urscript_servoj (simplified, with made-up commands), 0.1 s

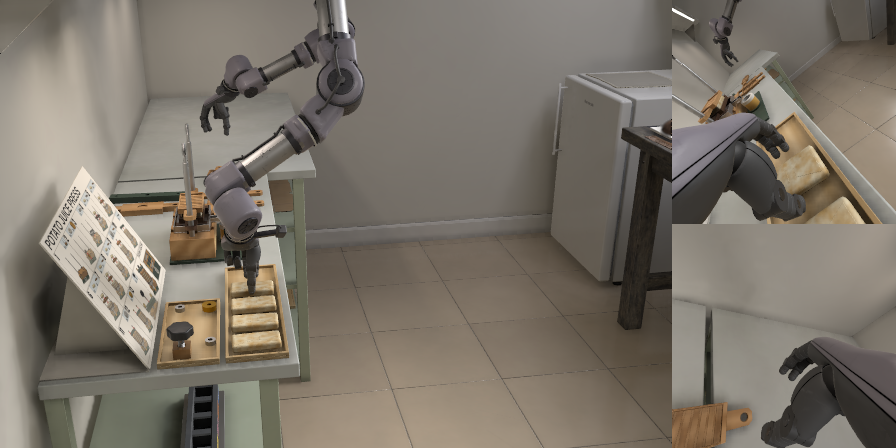R joints -29 27 94 -13 -45 70, 290 -491 132, 0 0 -100, 71 -70 0, 66, tips 15 6 124, 24 87 125, 5 87 125, -11 40 66, -27 38 59. L joints -9 31 66 72 -76 -119, 223 413 36, 0 -1 -100, 3 100 -1, 60, tips 15 -9 125, 24 -84 125, 5 -84 125, -11 -40 66, -27 -37 60. Torso joints 710. Base. Camera 242 1902 757, -13 -92 -37, -99 14 -2
right: servoj([-0.5005, 0.4628, 1.6430, -0.2248, -0.7802, 1.2152])
right: rq_move(80)
right: set_thumb([0.015, 0.006, 0.124])
right: set_index([0.024, 0.087, 0.125])
right: set_middle([0.005, 0.087, 0.125])
right: set_ring([-0.011, 0.040, 0.066])
right: set_little([-0.027, 0.038, 0.059])
left: servoj([-0.1585, 0.5325, 1.1590, 1.2635, -1.3202, -2.0843])
left: rq_move(97)
left: set_thumb([0.015, -0.009, 0.125])
left: set_index([0.024, -0.084, 0.125])
left: set_middle([0.005, -0.084, 0.125])
left: set_ring([-0.011, -0.040, 0.066])
left: set_little([-0.027, -0.037, 0.060])
set_torso([0.710])
set_base([0.000, 0.000, 0.0000])

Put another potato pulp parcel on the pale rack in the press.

right: servoj([-0.5008, 0.4634, 1.6430, -0.2231, -0.7797, 1.2147])
right: rq_move(78)
right: set_thumb([0.015, 0.005, 0.124])
right: set_middle([0.005, 0.088, 0.125])
right: set_ring([-0.011, 0.040, 0.065])
left: servoj([-0.1236, 0.5111, 1.0876, 1.2433, -1.3104, -2.1263])
left: rq_move(109)
left: set_thumb([0.015, -0.012, 0.125])
left: set_index([0.024, -0.081, 0.125])
left: set_middle([0.005, -0.080, 0.125])
left: set_ring([-0.011, -0.040, 0.067])
left: set_little([-0.027, -0.038, 0.060])
set_base([0.000, 0.000, 0.0003])
